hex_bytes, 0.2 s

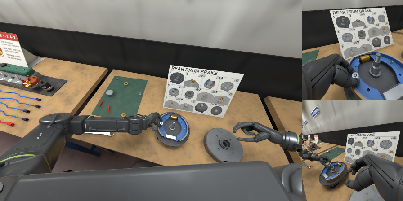R 360 423 127, -76 64 -9, -12 0 99, 19, tips 12 23 104, 20 55 105, 6 55 105, -8 33 56, -18 33 50. L 58 565 239, 54 83 -14, -25 1 -97, 6, tips 13 -25 105, 13 -50 106, 5 -38 53, -8 -36 47, -19 -35 42. Base. Head -3 54. Camera 644, 0 81 58, 100 0 0

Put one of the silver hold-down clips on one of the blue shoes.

8057FE802800800800C198008008008008008008008008008008008008008008007ED80681D800800800FFF7FC80E8027FE7F0806800800800800800800800800800800800800800800
